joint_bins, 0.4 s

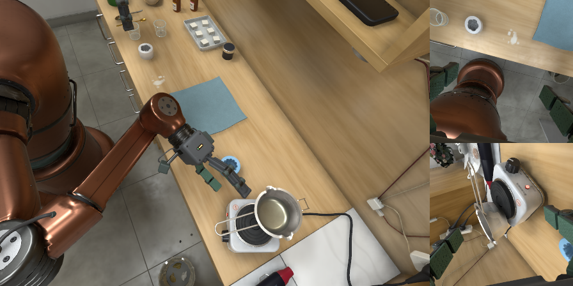R joints -29 103 44 130 38 -99 20, 580 -648 879, 36 -82 -45, -16 43 -89, 138. L joints 135 31 -48 93 121 -115 106, 501 -100 1030, 0 0 -100, 0 -100 0, 138. Torso joints 105. Camera 427 -725 1438, 28 35 -89, 89 -45 10

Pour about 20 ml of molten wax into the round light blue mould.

84 115 150 140 81 130 131 255 128 128 128 128 128 128 128 255 128
